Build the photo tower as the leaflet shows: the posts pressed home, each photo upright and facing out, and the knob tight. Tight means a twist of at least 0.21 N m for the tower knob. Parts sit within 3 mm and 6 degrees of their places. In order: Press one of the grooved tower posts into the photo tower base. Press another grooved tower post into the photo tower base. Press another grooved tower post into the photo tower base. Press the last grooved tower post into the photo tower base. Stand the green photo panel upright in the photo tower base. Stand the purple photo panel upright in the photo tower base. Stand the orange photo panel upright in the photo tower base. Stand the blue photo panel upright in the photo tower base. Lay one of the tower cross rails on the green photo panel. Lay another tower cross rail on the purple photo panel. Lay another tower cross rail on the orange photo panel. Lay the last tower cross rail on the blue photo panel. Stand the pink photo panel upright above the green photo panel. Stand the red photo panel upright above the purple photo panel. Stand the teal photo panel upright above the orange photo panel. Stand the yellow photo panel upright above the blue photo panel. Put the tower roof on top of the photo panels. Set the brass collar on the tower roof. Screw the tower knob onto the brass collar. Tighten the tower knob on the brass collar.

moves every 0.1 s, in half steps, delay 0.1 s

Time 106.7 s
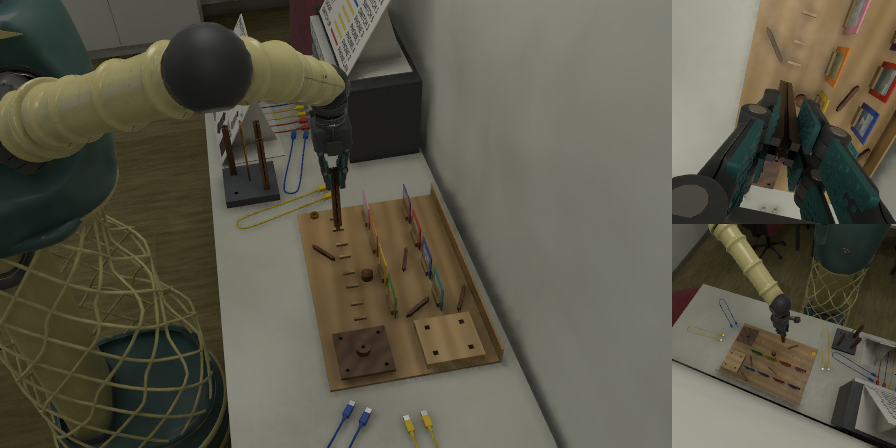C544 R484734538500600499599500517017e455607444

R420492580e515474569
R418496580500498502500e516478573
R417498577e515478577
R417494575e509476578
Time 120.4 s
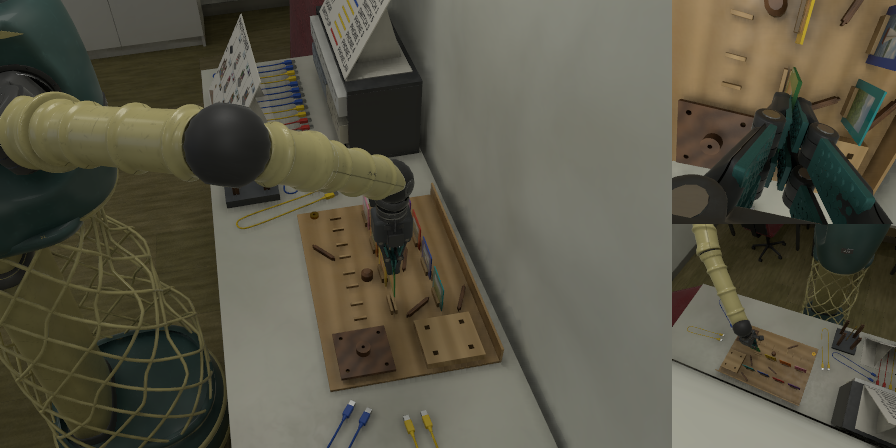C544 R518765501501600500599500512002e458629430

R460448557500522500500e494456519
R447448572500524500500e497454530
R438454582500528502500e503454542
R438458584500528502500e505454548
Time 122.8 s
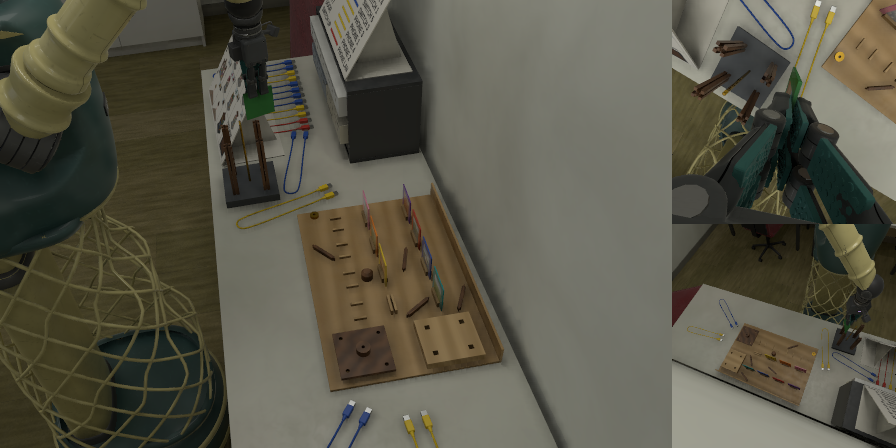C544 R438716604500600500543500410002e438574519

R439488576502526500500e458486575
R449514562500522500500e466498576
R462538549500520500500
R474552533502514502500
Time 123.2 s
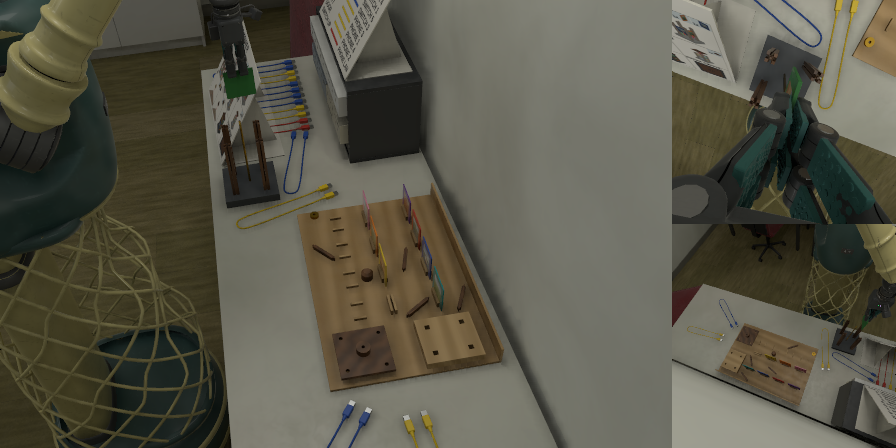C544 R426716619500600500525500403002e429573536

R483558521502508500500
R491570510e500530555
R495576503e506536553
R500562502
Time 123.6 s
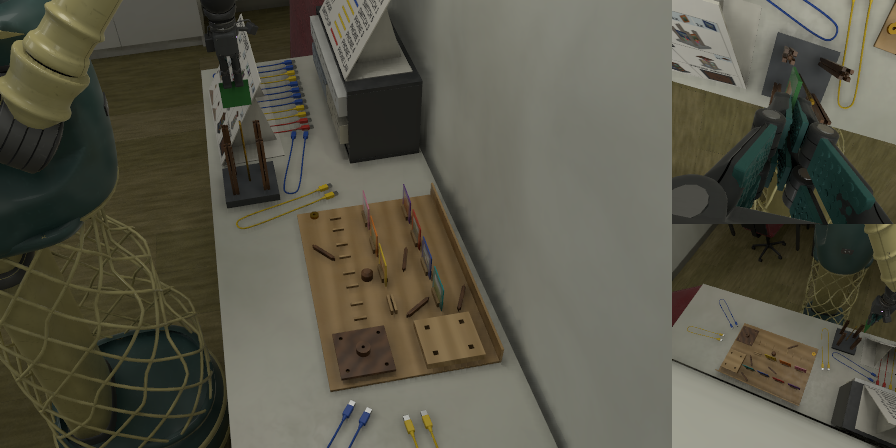C544 R423730623500600500520500402002e429580549

R500540502
R500518500
hold
hold
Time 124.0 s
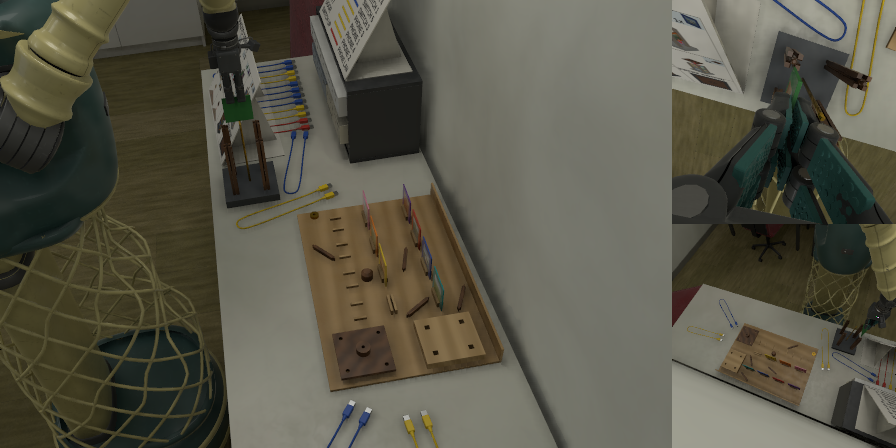C544 R423738623500600500520500402002e429582553

hold
R498508502
R497514503500502502500
R497516503
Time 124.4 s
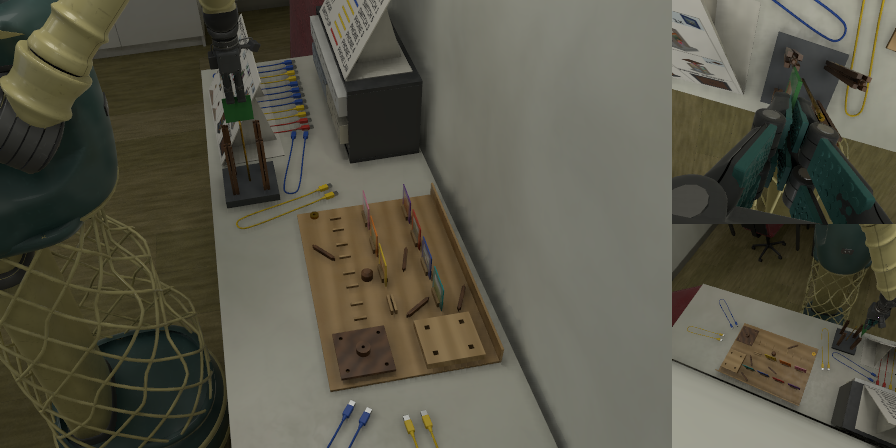C544 R422739623500600500520500402002e429583554

R500516502
R500516500
R500512500
R500506500
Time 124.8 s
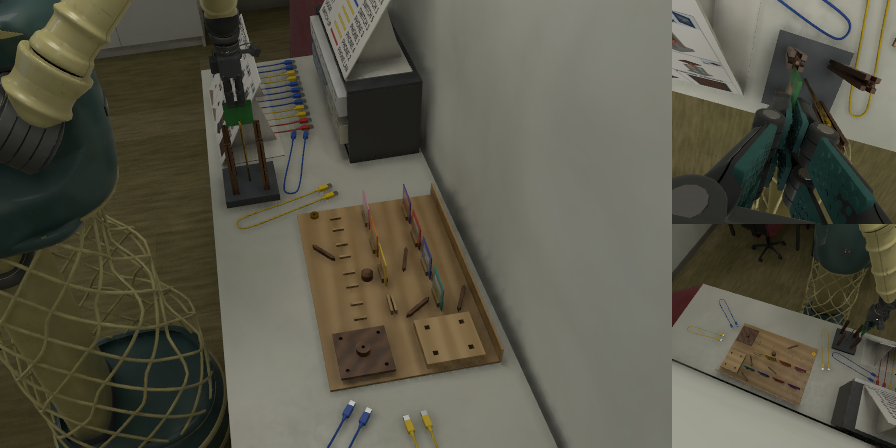C544 R422742624499600500519500402002e430585556

R500502500
hold
hold
R498510498
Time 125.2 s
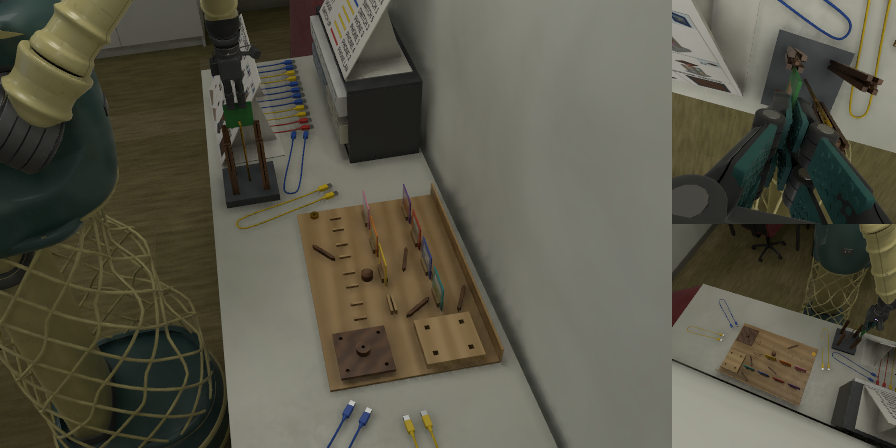C544 R422743624499600500519500402002e429585557

R498524498
R500542500e504524526
R500554502e509534533
R502558502e520544527
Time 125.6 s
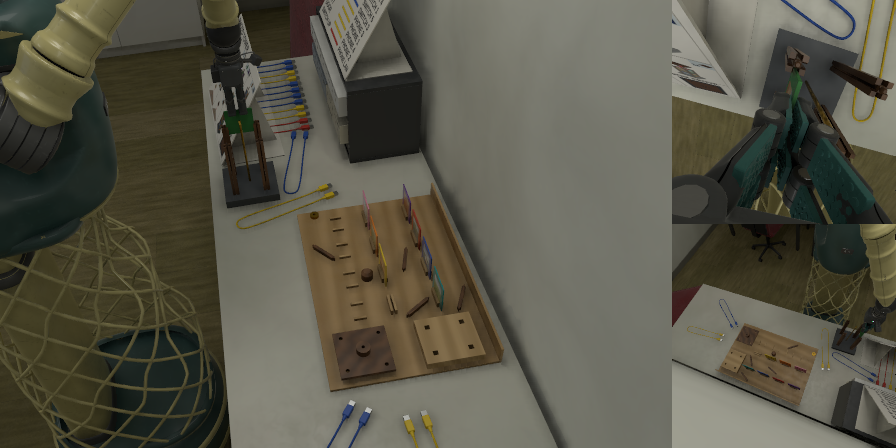C544 R422749623499600500519500402002e430588560

R502556502e536554512
R500558500498500500500e543562508
R500558500497500497500e545566508
R502556500495500497500e546570504
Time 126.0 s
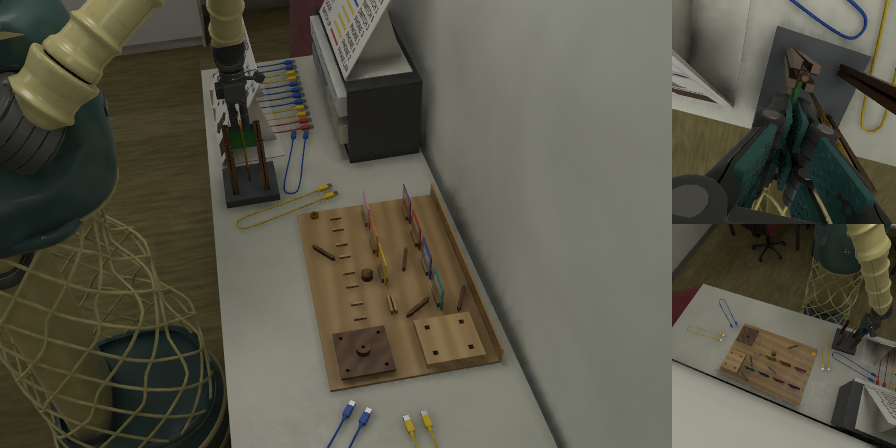C544 R423764624499600498520499402002e440604564

R500556500494500499500e548572499
R500558500e551580493
R500556502e550580489
R498546502e530558496
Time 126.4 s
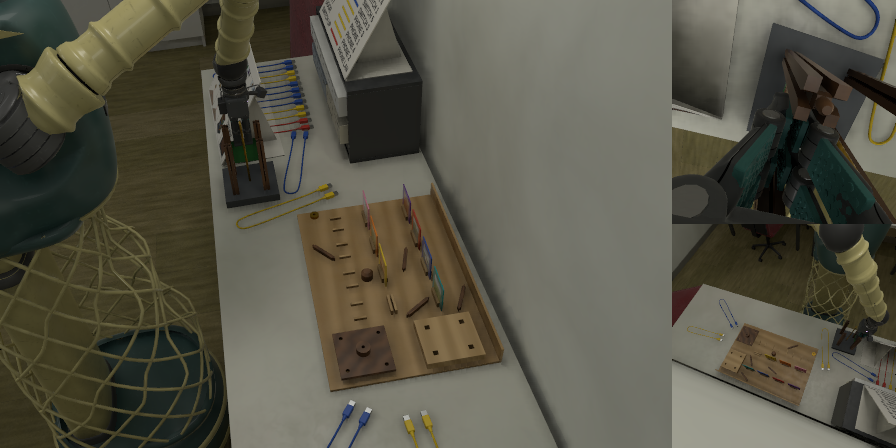C544 R423775624500600496520496402002e448616563

R498534502e511536507
R498524502e507526506
R498518502e510526500
R500512502e509518498
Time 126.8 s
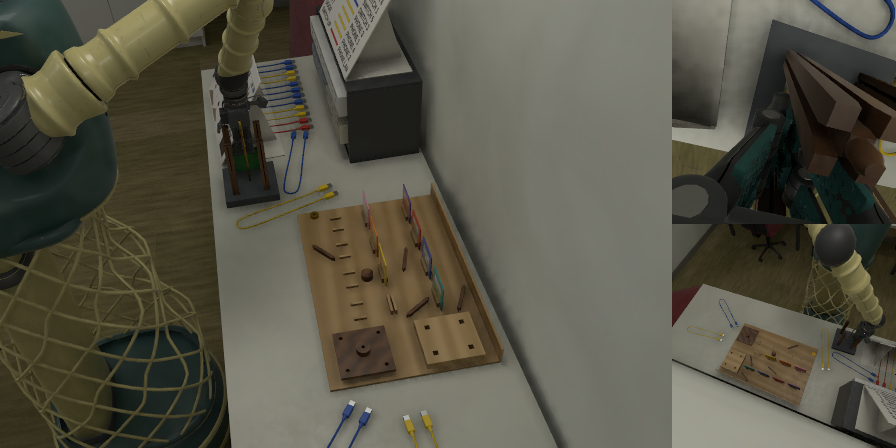C544 R422782624500600496520496402002e453627563

Re502508500
hold
hold
R500500502498500500514
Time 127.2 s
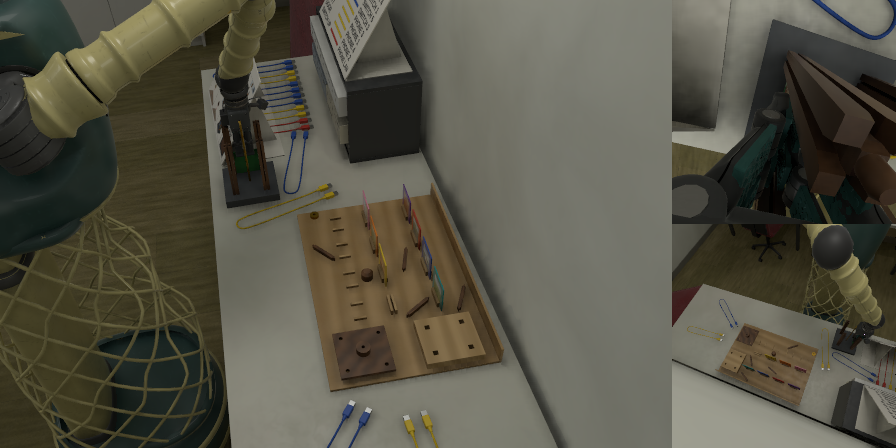C544 R422782624500600496520496402002e454628562

R500500502498500500512
hold
hold
hold
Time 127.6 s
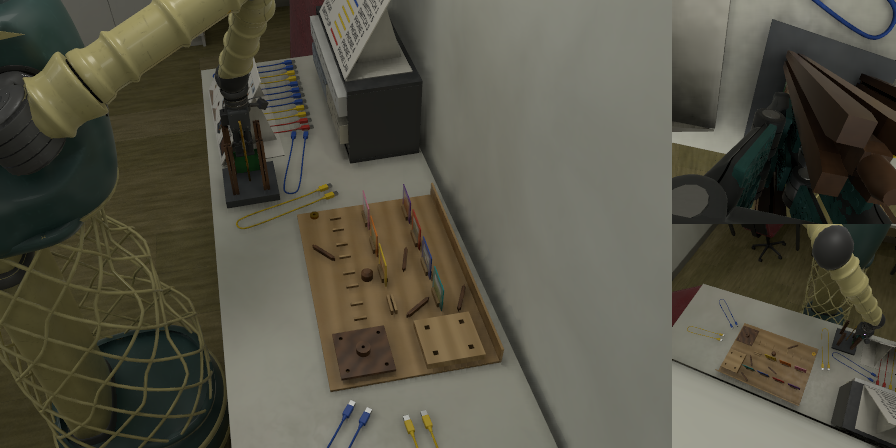C544 R422782624500600495520495402016e454628563

R498500500
R498498498
R500486498
R502468500
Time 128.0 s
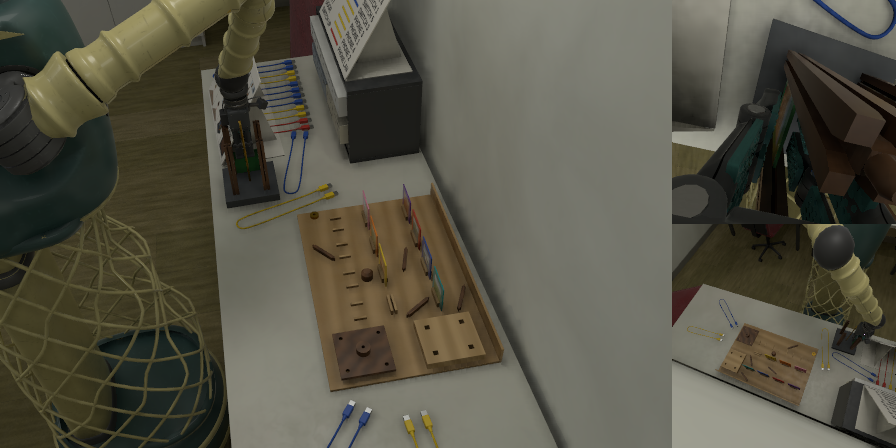C544 R422781624500600495520495402018e453627562

R502444500e502462472
R500420500e503448460
R498400500e499436452
R498388502e496430448
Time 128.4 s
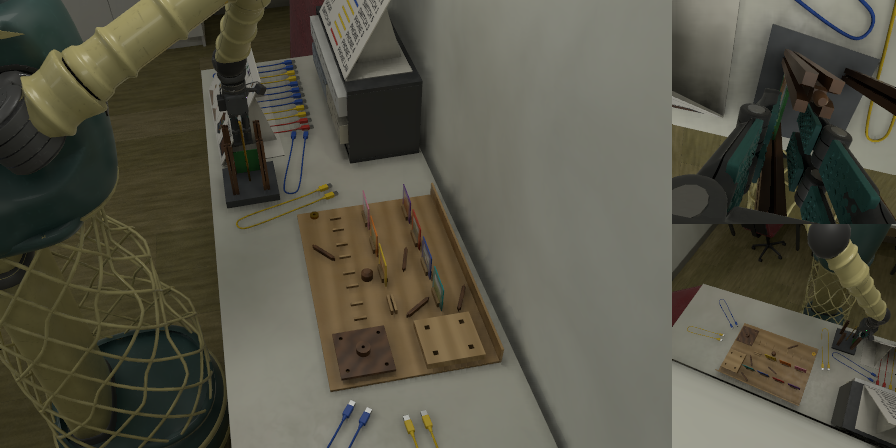C544 R423765624500600495520495402018e453616555

R500388500e497434442
R501394496500500500522e494440443
R503404495e494448447
R508416494500504502500e495456452
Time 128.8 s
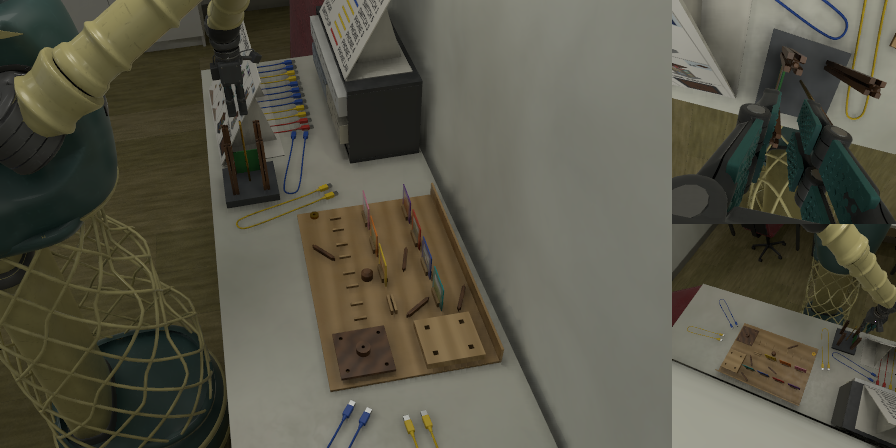C544 R423741623501600496520496402032e452602543

R518434492500510502500e498468454
R531450489500516500500e502476455
R552466479500524500500e509486451
R573478469500532500500e512490447
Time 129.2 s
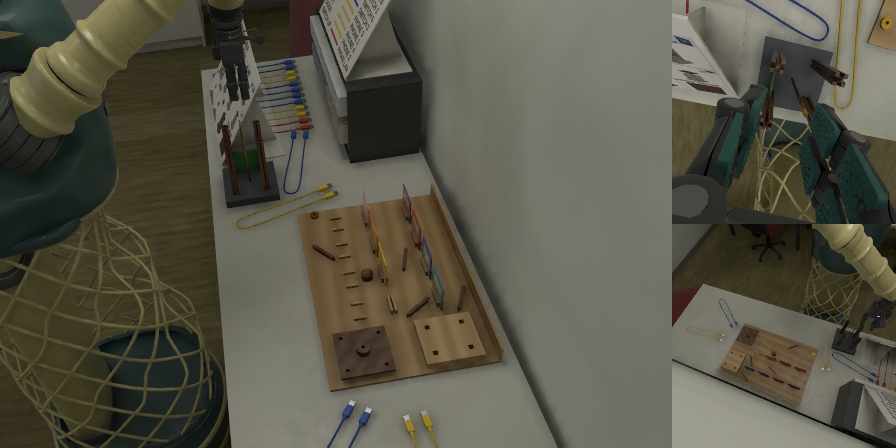C544 R430730620500600496508496400040e452596532

R586498464500536500500e515500450
R590516465500536500500e520510457
R594526466500536500500e521516464
R596526465500538498500e520516466
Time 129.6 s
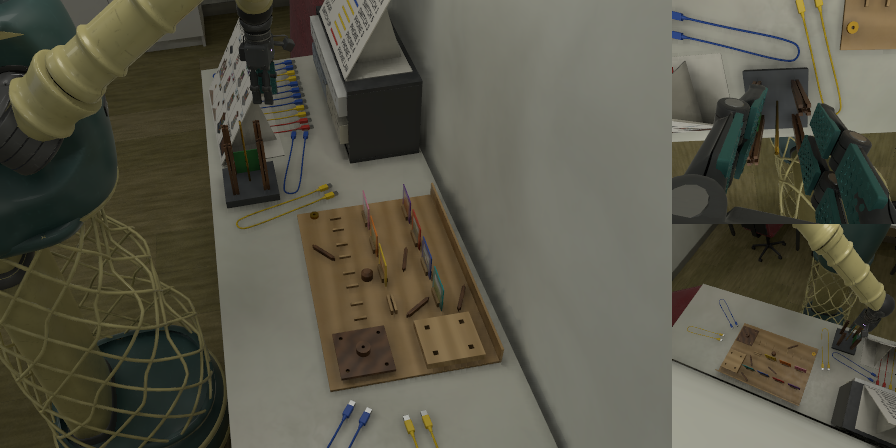C544 R449732613499600497480497402040e456598522

R595528462500538498500
R589532459500538498500
R589532461502538498500e519522471
R592530464502536498500e521526472
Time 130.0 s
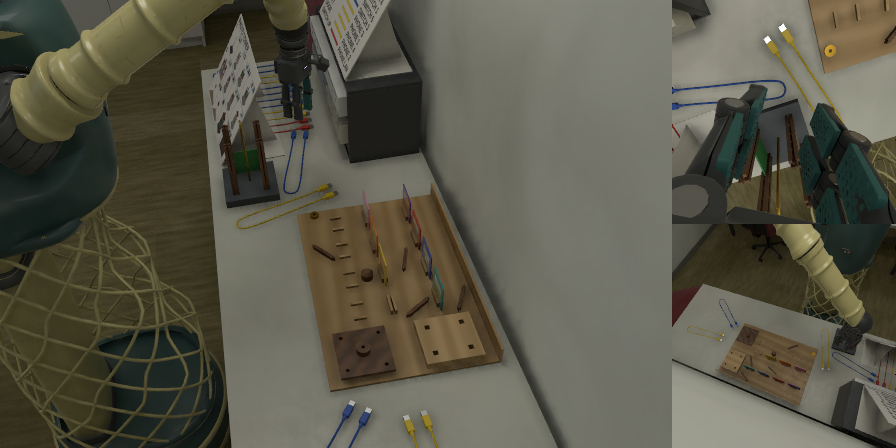C544 R470739604498600498453498412040e461602515

R592528464500536498500e517524477
R590530463500538498500e517526481
R591532459500538498500e519530482
R596534458501538496500e519532480
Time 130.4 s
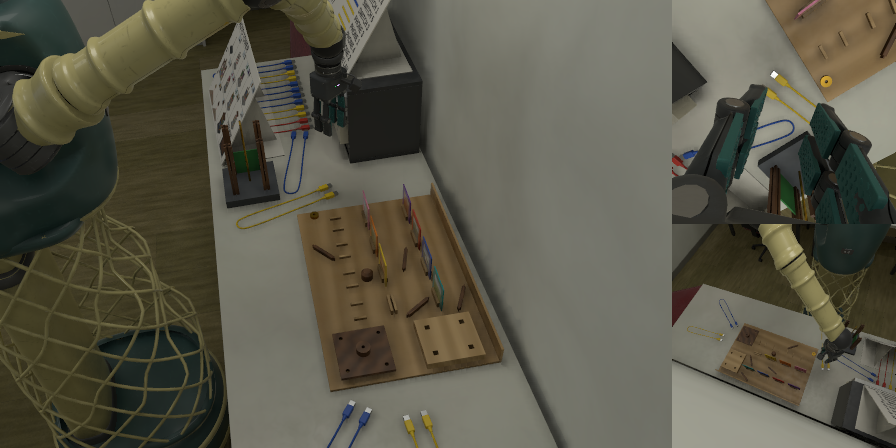C544 R490745596498600499430498429040e465608510

R594532458501538496500e519532482
R593528460500538498500e516532485
R593530462500536498500e517536489
R590536463500536498500e518540494
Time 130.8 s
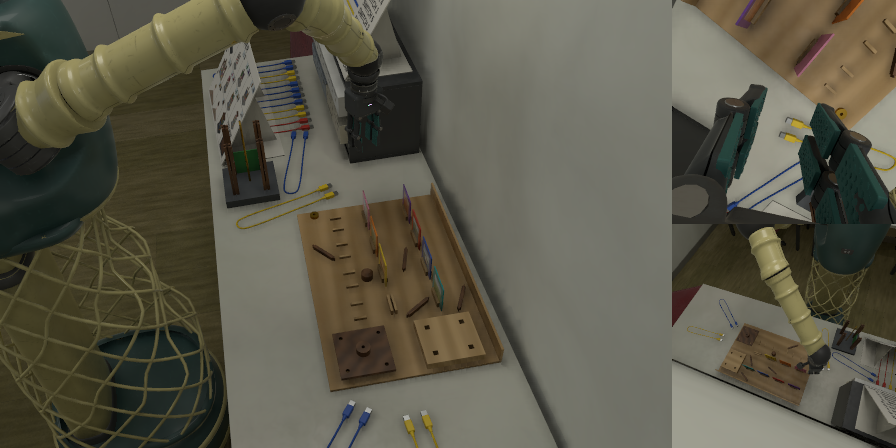C544 R511752587499600500412499452040e470617506

R588540465500536498500e519544498
R581542467499534496500e518548500
R564544472499528496500e516544504
R546546480500522498500
